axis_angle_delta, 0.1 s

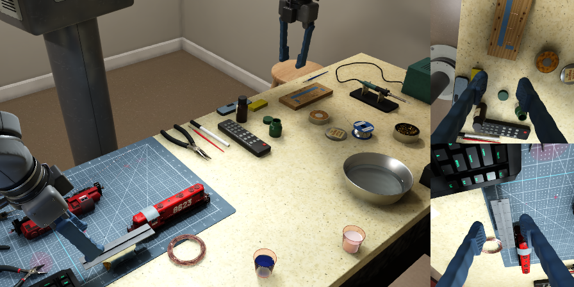R 555 -386 102, 7 33 -94, -98 21 0, 50. L 503 362 155, 0 0 -100, 99 -16 0, 43. Camera 1032 -616 648, -52 63 -58, 77 64 0

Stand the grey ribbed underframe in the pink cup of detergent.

right position: 0.0 0.3 -0.6; rotation: -0.12 0.10 -0.99 0.1; gripper: 4.6
left position: 0.0 0.0 0.0; rotation: -0.30 0.62 0.72 0.1
